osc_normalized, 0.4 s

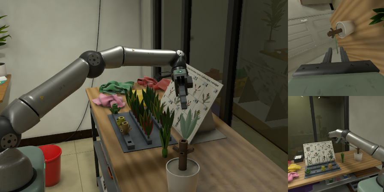R 662 35 263, -20 -82 -54, 27 48 -84, 26. Base. Camera 230 -918 703, 26 89 -37, 96 -29 -2

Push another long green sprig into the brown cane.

[-0.052, 0.478, -0.093, 0.385, 0.056, 0.090, 0.64, 0.000, 0.000, 0.000]
